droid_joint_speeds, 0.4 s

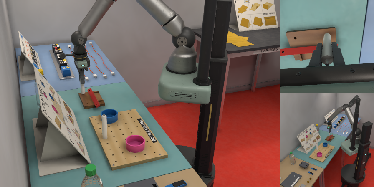R joints 4 42 25 104 -26 40 5, 539 131 820, 0 0 -100, 50 -86 0, 19. Torso joints 488. Base. Camera -13 1596 1546, 15 -88 -46, -98 -17 1

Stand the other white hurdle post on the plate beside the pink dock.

[-0.12, -0.31, 0.09, 0.26, 0.12, 0.04, 0.17, 1.00, 0.000, 0.000, 0.000, 0.000]
